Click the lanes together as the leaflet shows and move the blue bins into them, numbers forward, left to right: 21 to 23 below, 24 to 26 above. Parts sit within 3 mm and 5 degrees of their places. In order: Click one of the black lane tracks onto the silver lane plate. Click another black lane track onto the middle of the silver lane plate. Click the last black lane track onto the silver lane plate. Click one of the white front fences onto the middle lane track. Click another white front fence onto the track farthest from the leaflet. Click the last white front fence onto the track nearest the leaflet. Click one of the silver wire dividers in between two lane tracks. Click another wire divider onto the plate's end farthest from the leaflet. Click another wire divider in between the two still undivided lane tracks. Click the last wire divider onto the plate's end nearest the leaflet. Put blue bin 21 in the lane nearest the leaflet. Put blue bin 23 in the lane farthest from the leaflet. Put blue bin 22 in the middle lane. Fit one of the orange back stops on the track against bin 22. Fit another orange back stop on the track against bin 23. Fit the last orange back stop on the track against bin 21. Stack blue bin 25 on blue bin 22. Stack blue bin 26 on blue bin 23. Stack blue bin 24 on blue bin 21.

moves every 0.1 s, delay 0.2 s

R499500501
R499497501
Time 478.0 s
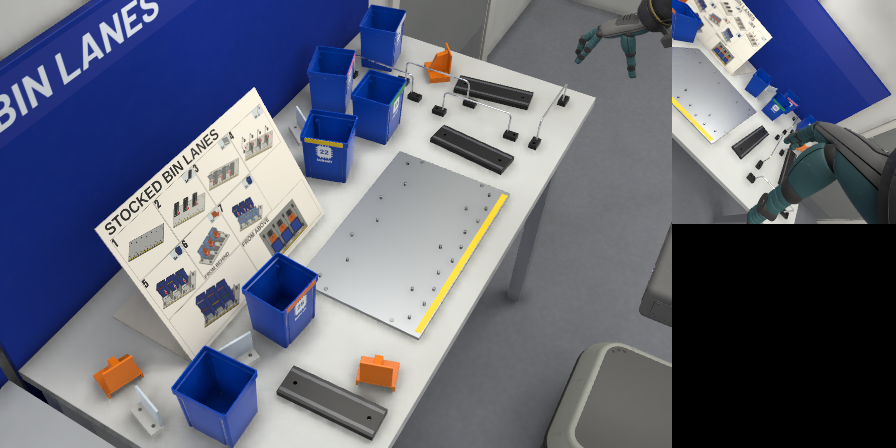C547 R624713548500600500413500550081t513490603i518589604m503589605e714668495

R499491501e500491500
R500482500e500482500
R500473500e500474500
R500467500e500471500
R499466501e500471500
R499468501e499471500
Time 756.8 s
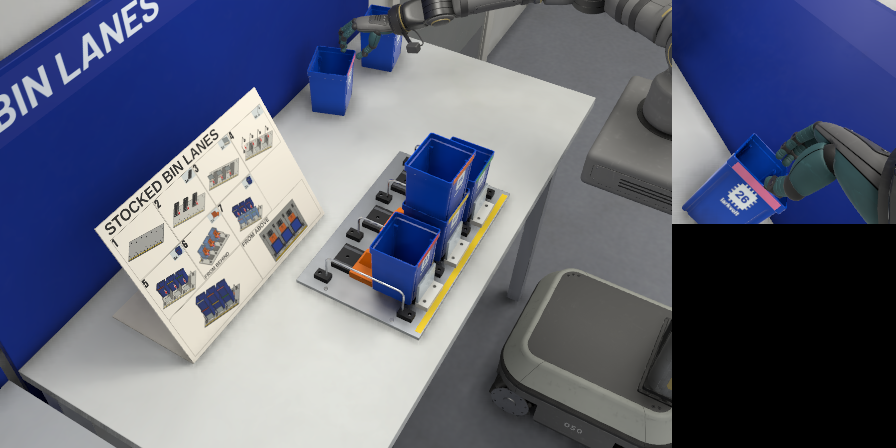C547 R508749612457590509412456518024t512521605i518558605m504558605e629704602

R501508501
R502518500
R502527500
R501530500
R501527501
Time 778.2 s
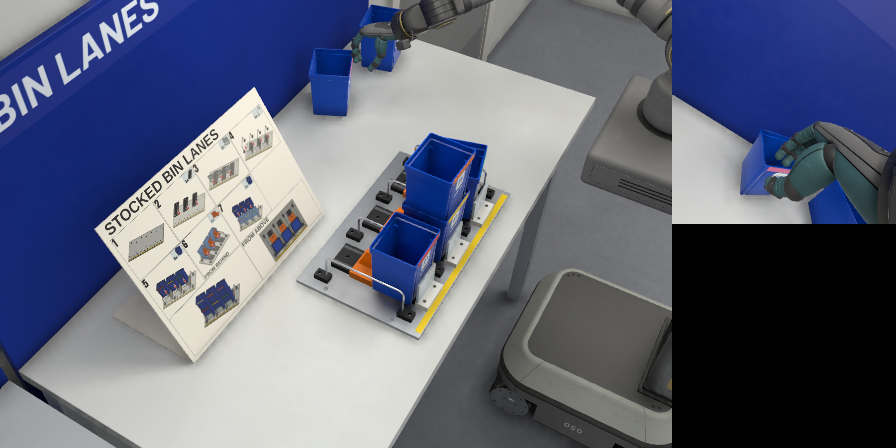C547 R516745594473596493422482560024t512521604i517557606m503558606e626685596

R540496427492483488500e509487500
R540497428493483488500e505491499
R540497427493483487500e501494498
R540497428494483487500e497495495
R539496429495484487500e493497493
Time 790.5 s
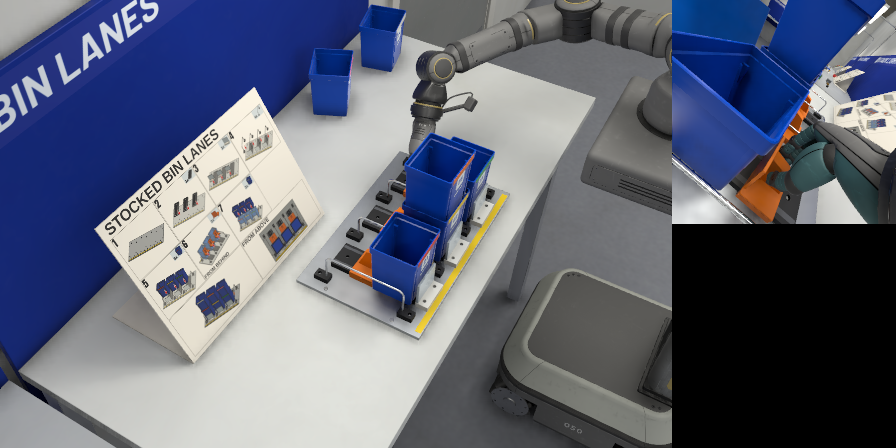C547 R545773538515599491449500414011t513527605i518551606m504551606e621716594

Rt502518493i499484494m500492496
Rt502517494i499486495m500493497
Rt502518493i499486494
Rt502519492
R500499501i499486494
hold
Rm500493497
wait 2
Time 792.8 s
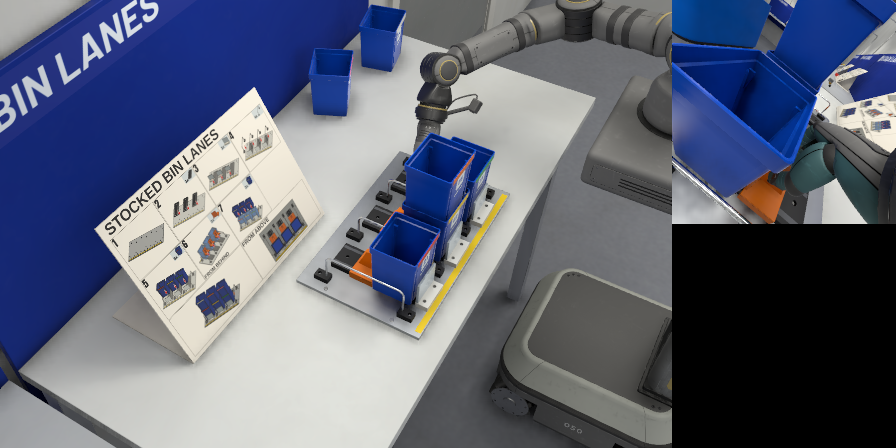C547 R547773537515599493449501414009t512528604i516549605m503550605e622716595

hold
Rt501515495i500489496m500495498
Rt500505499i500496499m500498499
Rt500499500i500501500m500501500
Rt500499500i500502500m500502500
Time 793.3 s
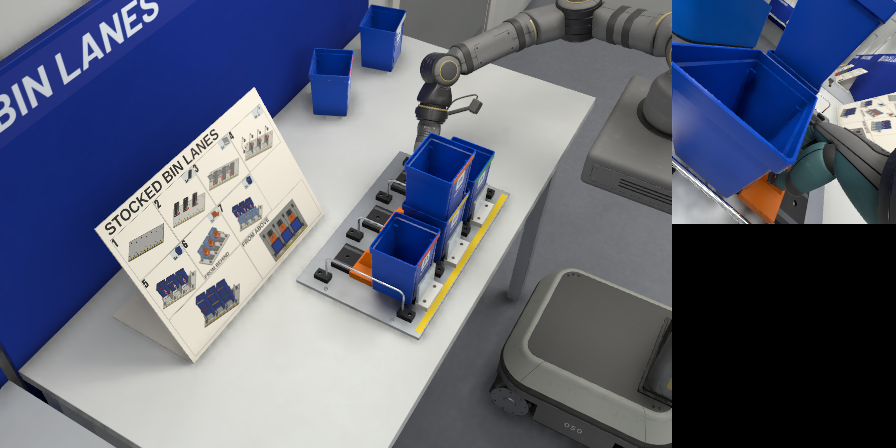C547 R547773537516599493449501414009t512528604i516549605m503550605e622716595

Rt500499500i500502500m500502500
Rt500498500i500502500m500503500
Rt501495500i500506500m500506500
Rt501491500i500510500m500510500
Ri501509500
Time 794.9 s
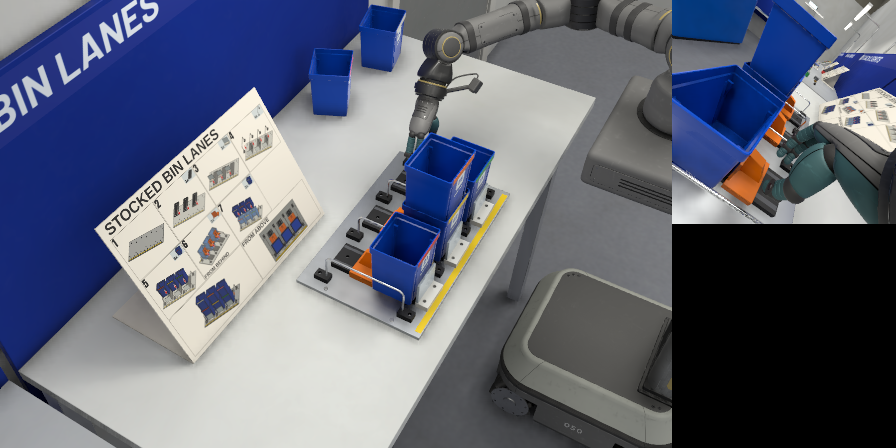C547 R543761545510599489439497421033t512517605i517562606m503562605e625711598

R464485575495533513500e521501513
R464486575497533514500e516499510
R464486574498533514500e512497507
R464486573500533515500e508493505
R464486573501533515500e502490502
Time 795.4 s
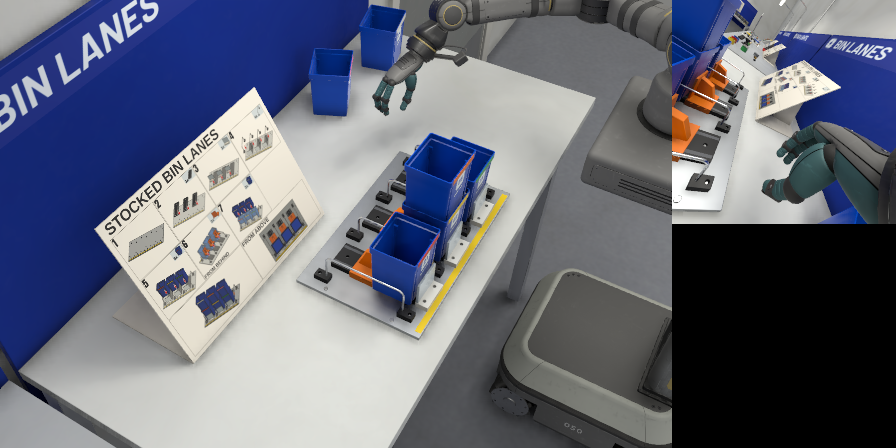C547 R528755574486597482413479455033t512517605i517562606m503562605e634712604

R465487571502532514500e496489498
R466487568503531514500e490487495
R470491558503527512500
R476495546503522510500
R484497529
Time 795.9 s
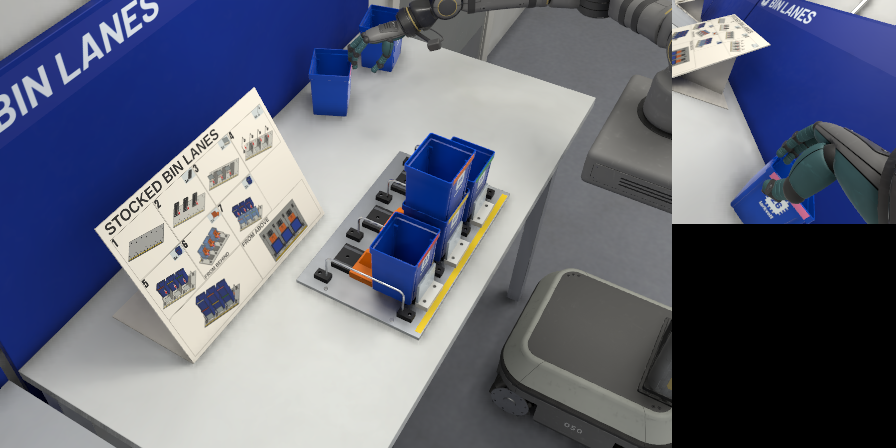C547 R514749603463593495407463495033t512517605i517562606m503562605e634709604

R492499515502507503500
hold
hold
hold
hold
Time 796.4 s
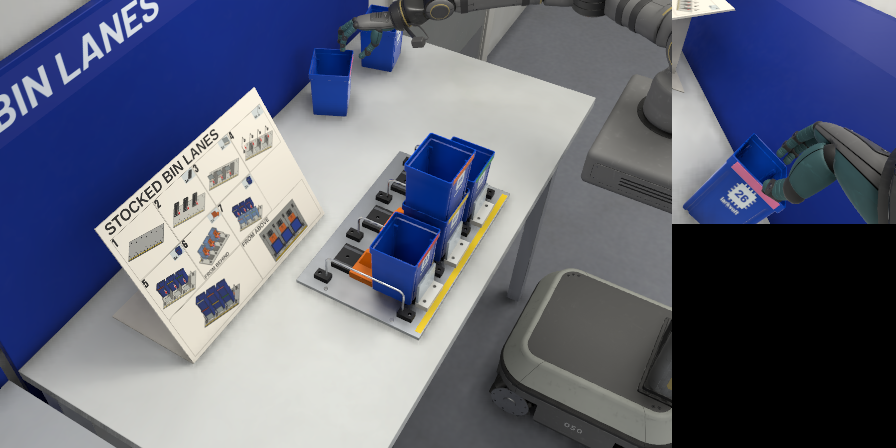C547 R509749613457590503410457508033t512517605i517562606m503562605e630706602

R500509499500500501500t500502500i500498500m501498500
R500519499t501507499i500495499
R500528499t500503500i500497500
R500531500t500504500i500497500m500499500
R500529501501500500500t501510498i500494499m500496499
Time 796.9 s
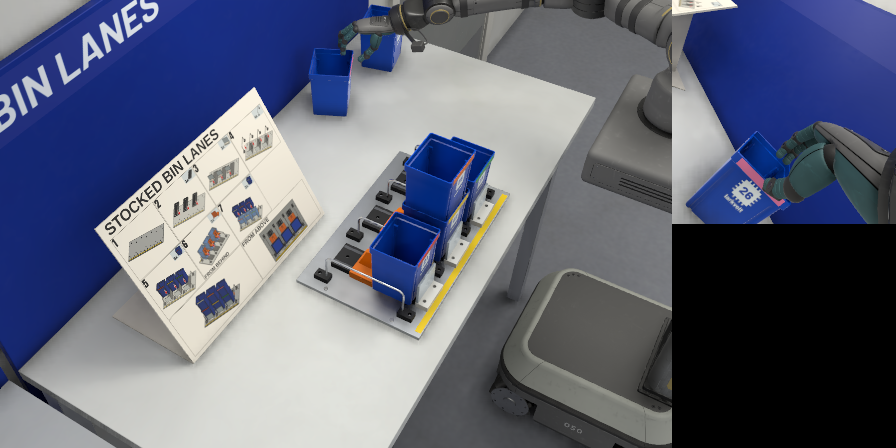C547 R509752612456590504411456508027t513520604i517559605m504560605e630707602

R500524501t500501500i500498500m500499500
R500516501t500498500i500501500m500498500
hold
hold
hold
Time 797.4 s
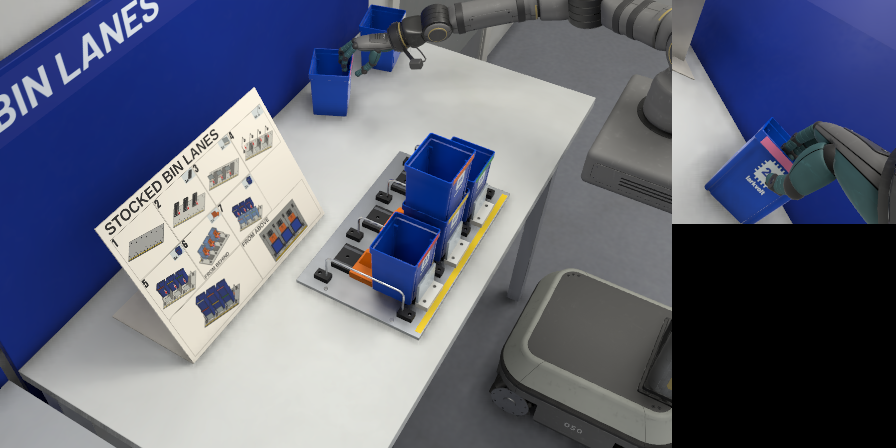C547 R508762612456590504411456508022t513523604i517556605m504558605e628712600

hold
Rt500502500i500497500m500498500
Rt500504500i500495500m500495500
hold
Rt500504500i500495500m500495500
Rt500503500i500495500m500495500
Rt500503500i500495500m500495500
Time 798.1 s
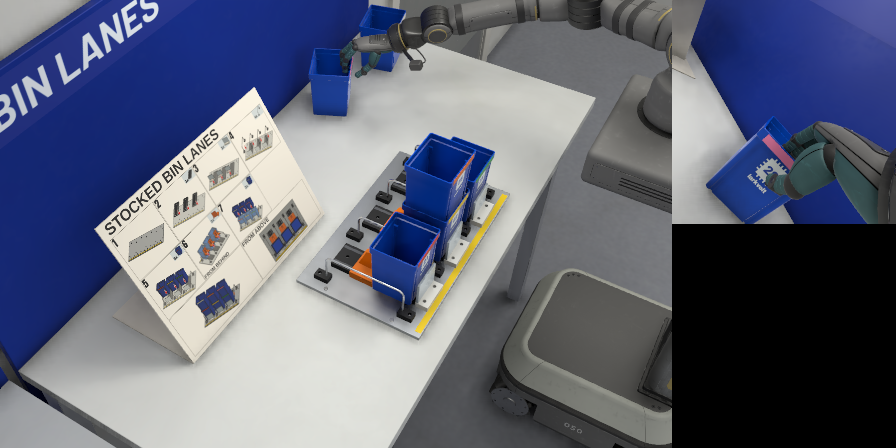C547 R508762612456590505411456508016t513524604i517554605m504553605e628712600

Rt500503500i500495500m500495500
Rt500503500i500494500m500495500
Rt500504500i500494500m500495500
Ri500494500m500495500
Rt500504500m500496500
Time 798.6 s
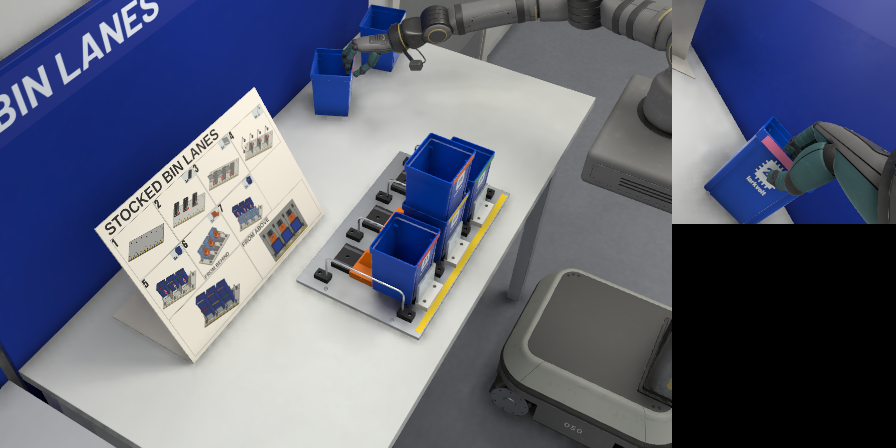C547 R508762612456590505411456508005t513528604i517546606m504546605e628712600

Rt499500500m499500500
Rt501512496i499491496m500497498
Rt503524489i499486493m500493495
R500499500t505532483i498482490m501490494
R500493500t505530484
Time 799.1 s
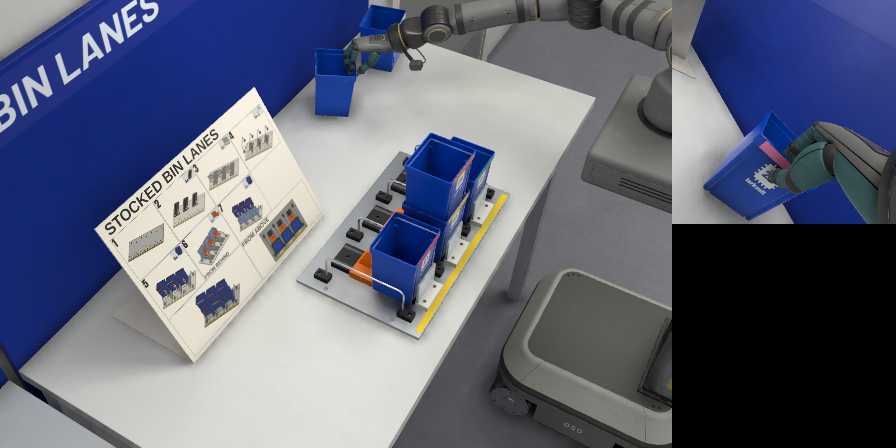C547 R508762613456590505411456508000t512530604i517540605m503543605e628712600

R501485500t505529485i499481490m501490495e503497504
R501476500t504528485i498480489
R501472500
R500476500
hold
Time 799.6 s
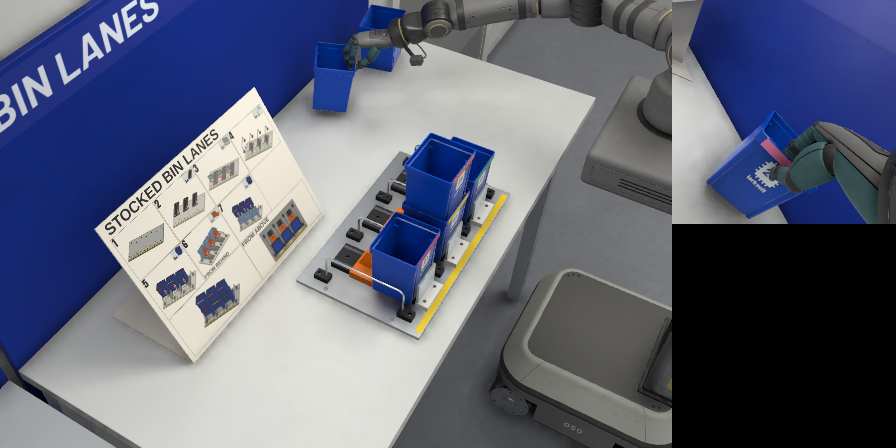C547 R509758612456590505411456508000t513533603i517541605m505543605e629711601

hold
hold
hold
R504487495500501500500
R509474488500502500500
R517463476500504499500e521482514
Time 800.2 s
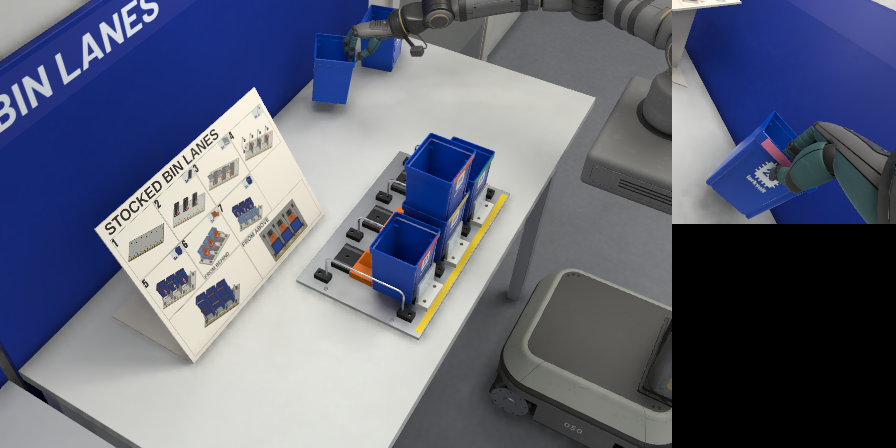C547 R508753612456590505411456508000t513533603i517541605m505542605e629708602

R525460464500506499500
R531461455500508499500
R535462450500509499500t505528485m500489493
R537464447500509498500
R538466446500509498500
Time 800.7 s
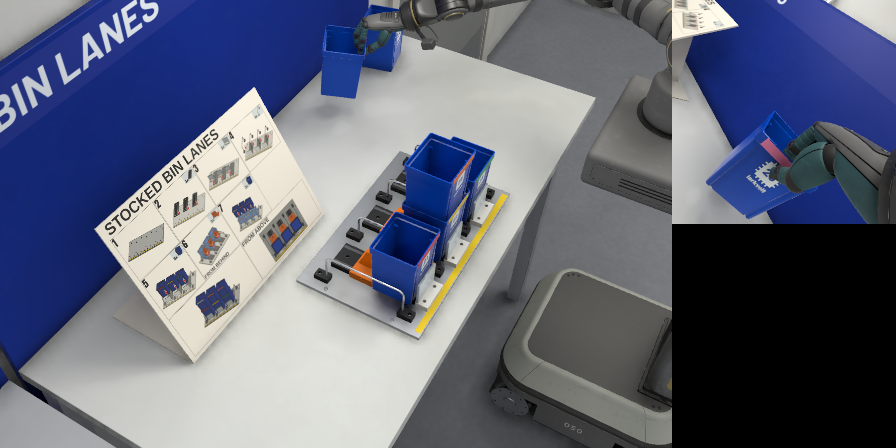C547 R515742603458590507410457513000t513533603i517541605m505542605e637703606

R539469444500509498500m502491495e508483502
R540472443500509498500e501482498
R541475442500510497500e494484495
R541478441500510497500
R542482440500510497500
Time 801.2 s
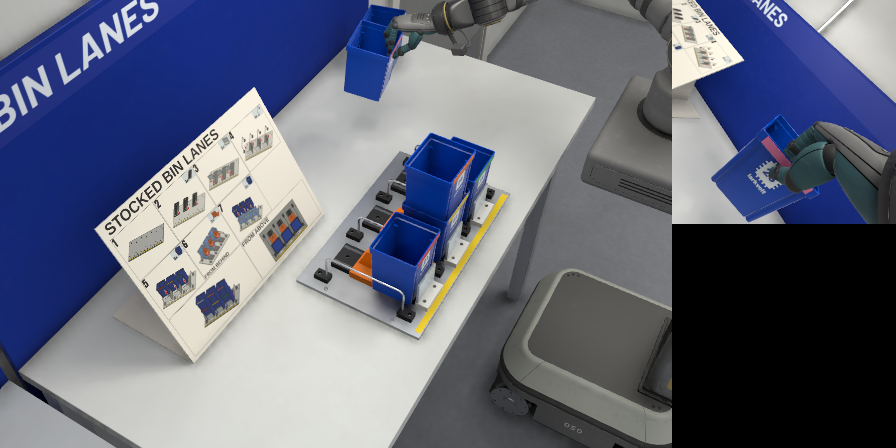C547 R530728581461591512412459524000t514533604i517541605m502541604e642696608

R542486440500510497500
R542490440500510497500
R542493440500510496500e465485474
R543497439499510496500e463480467
R543499439499510496500e465468459
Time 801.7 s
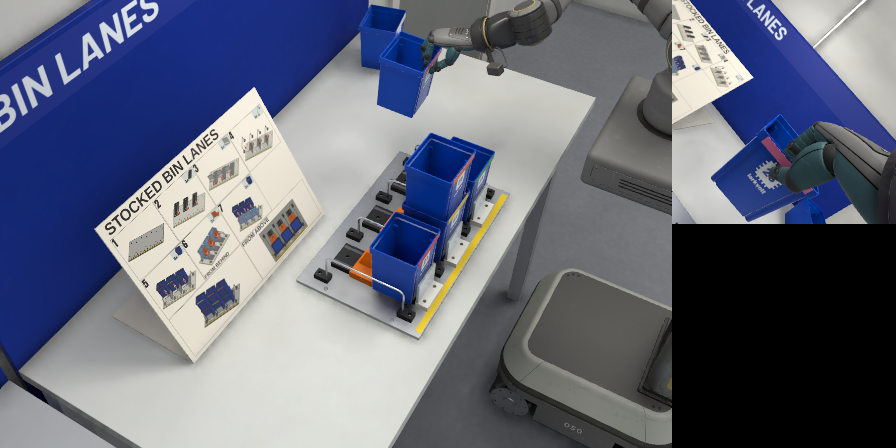C547 R546721557465592517415461536000t514533604i517541605m502541604e635689604

R542502440500510497500t503528485e470455450
R540504443500510497500e476450444
R535506452500508497500e482458446
R528506462500507498500e488468454
R518504477e493481470
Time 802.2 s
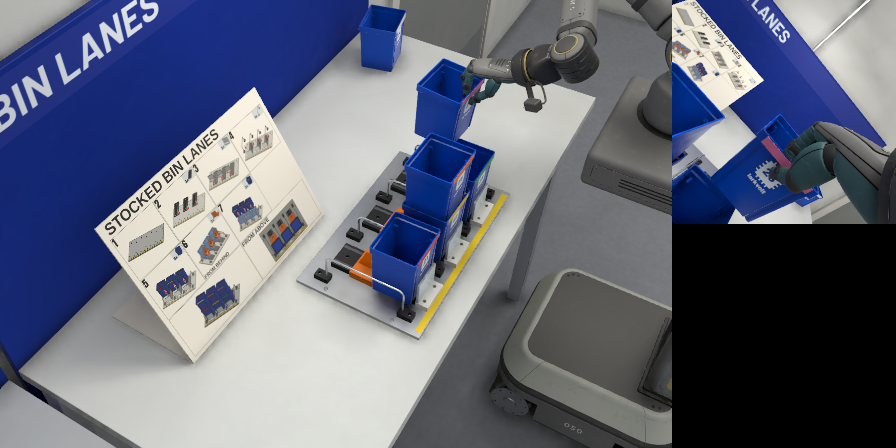C547 R562721533471594520419465548000t513533604i517541605m502541604e622676588

Re497490484
hold
hold
hold
R500500501498498499500e504498504
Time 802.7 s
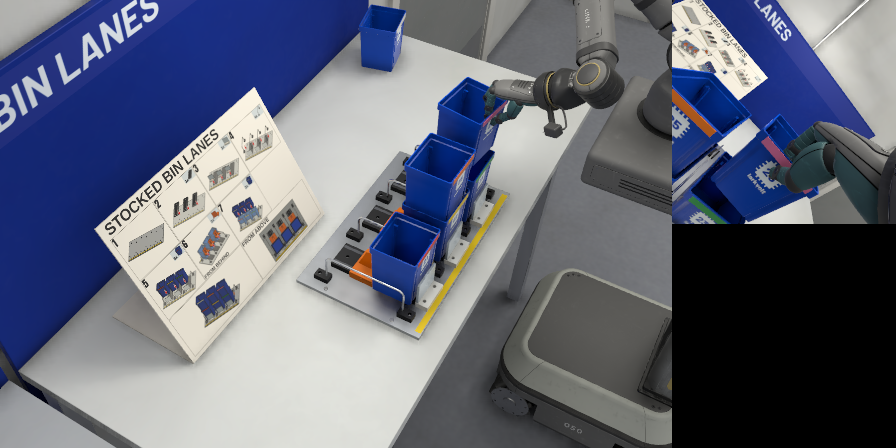C547 R569723523474594522422466553000t513533604i517541605m502541604e619667576

R500501502496496498500e508496508
R499501504495495498500e512494511
R499501505495494498500e514494513
R499501505495494498500
R499501504495493497500
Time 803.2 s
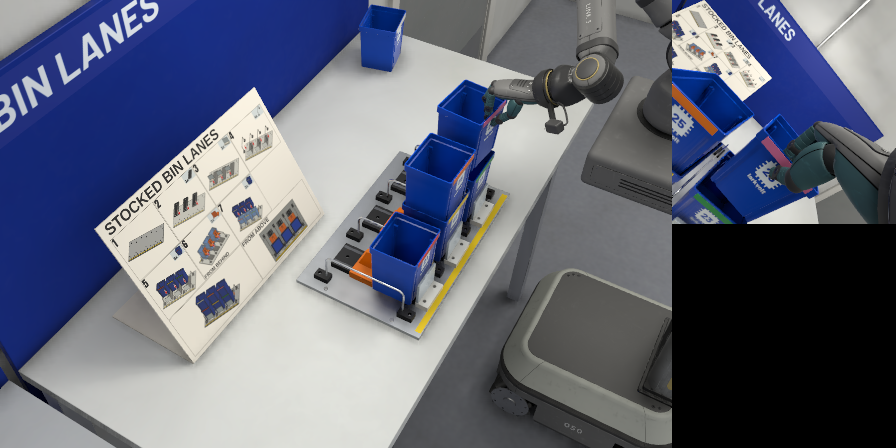C547 R569724524475595517419469551000t513533604i517541605m502541604e621666578

R499502504495494497500
R499501504495494498500
R500501504t502528485
hold
R500500501499499500500
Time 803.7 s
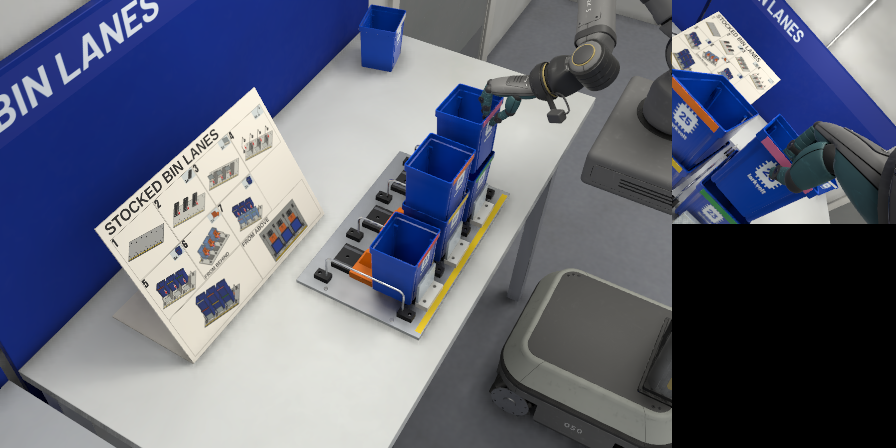C547 R569724525477597509414475546000t513533604i517541605m502541604e625667583

hold
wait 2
R500501501
R500504501499501501500
R500506501
R500507501
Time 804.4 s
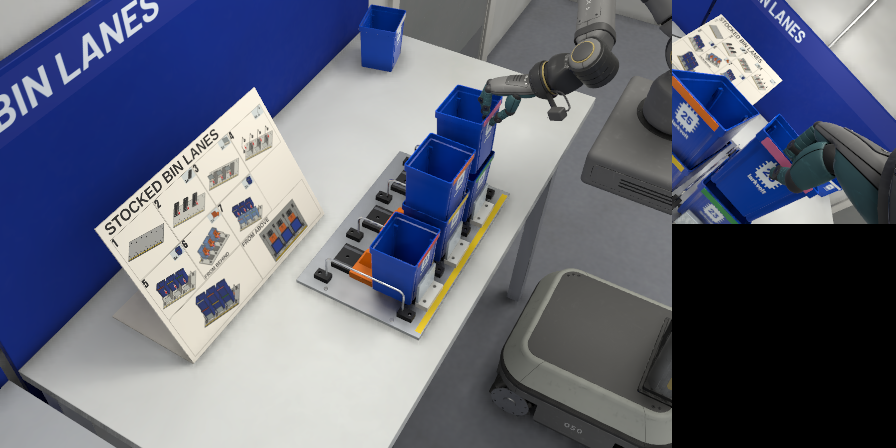C547 R569725525477597507414476545000t513533603i517541605m502541604e626667585

R500507500500500500500m503490494
R500506500
hold
hold
hold
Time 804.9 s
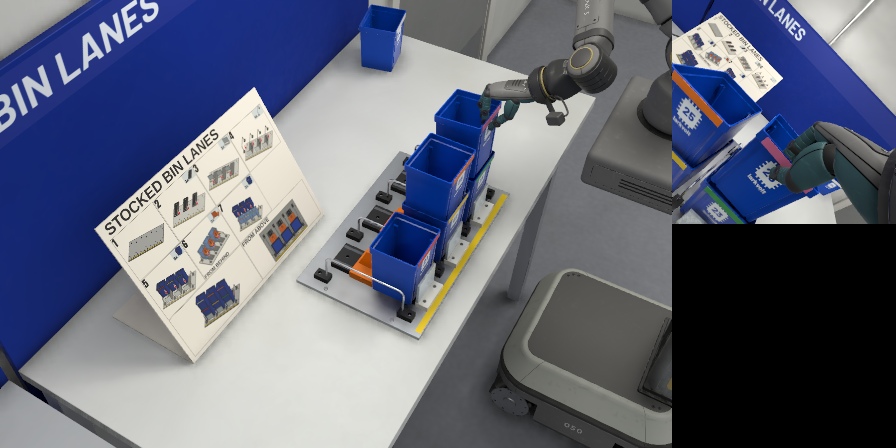C547 R569728525477597507414476546000t513533603i517541605m502541604e625668585

hold
R501502500
R501505500501500501500
R500505502
R499503504
R500503503502500501500
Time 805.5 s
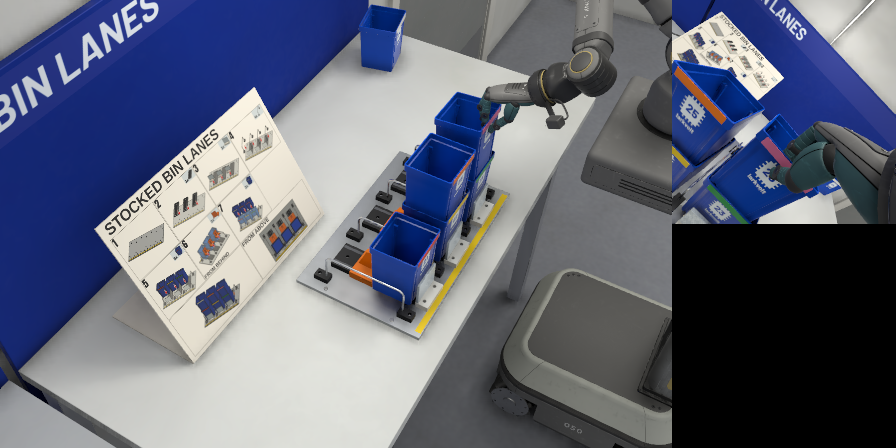C547 R569729524476597507414475545000t513533603i517541605m502541604e625668584

R501504500504500502500
R502506496506500502500
R502507493506500502500
R502507495505500502500
R502505496504500502500
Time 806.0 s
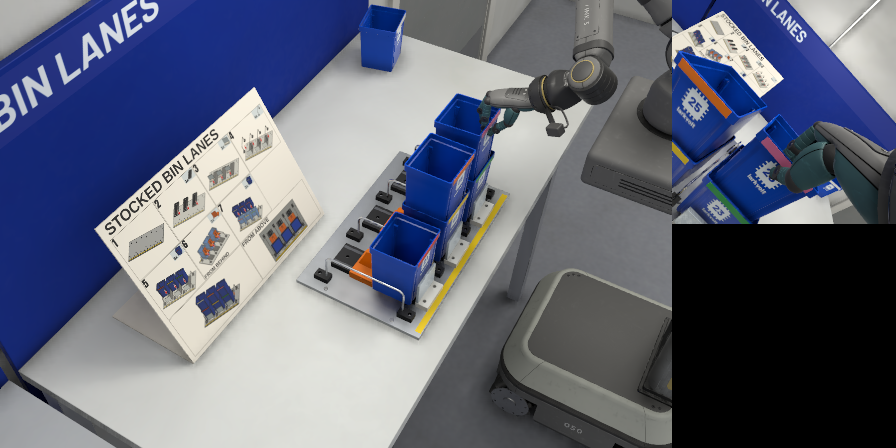C547 R569731524474596512415472544000t513533603i517541605m502541604e624667582

hold
R501501500
hold
hold
Rt501522490i498484492m502492495
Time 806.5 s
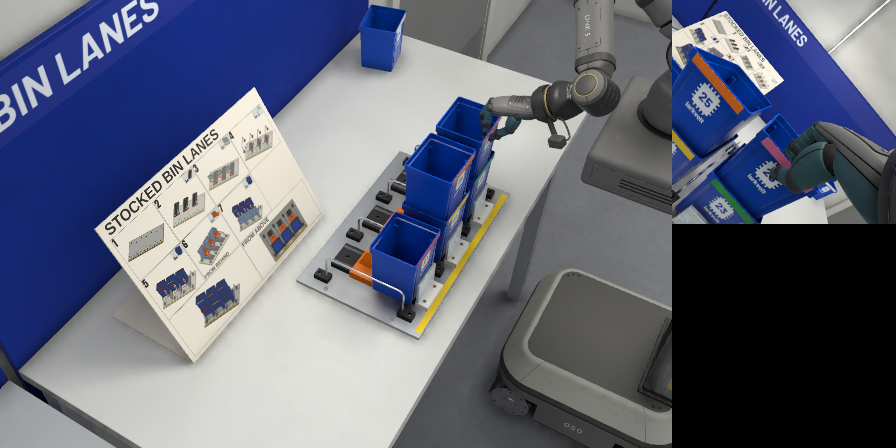C547 R570733523473595516415468543000t513533604i518541605m502541604e621667578

Rt500508498i500494498m501497499
Rt500499500i500501500m500501500
Rt500499500i499501500
Rt500499500i499502500m500502500
Rt500499500i500503500m500503500
Rt500496500i500509500m499508500
Rt500488499i500517499m500514500
Rt500487500i500520497
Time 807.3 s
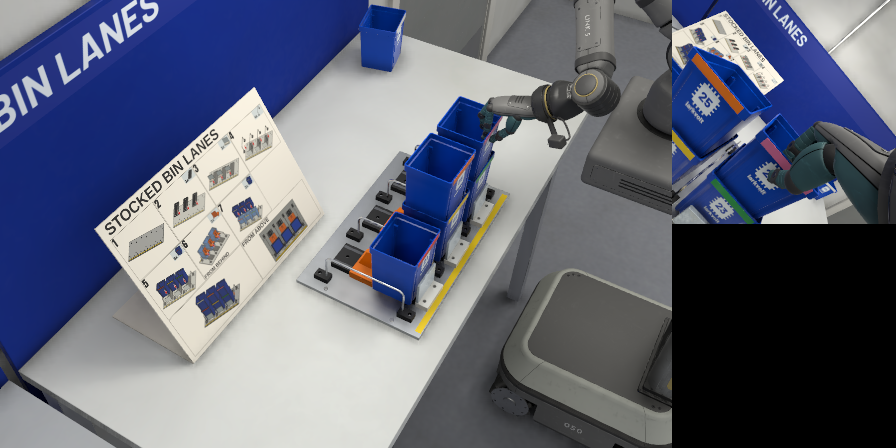C547 R570733523473595516415468543002t513529604i517543606m502544605e621667578

Rt500492500i500513499m501510501
Rt500498501i500504501m502505501
hold
R500497501t500502500m501501500
R500483501
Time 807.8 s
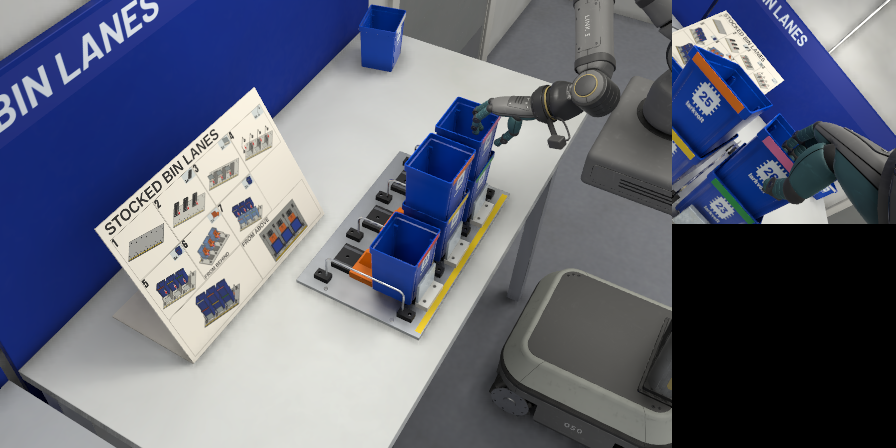C547 R570733523473595516415468543029t513518604i517561605m503559605e621667578

R499466502e512493508
R497447506e520490515
R494439513499499501500e525492521
R485454531498496504500e532500534
R477478549498494506500e537511545
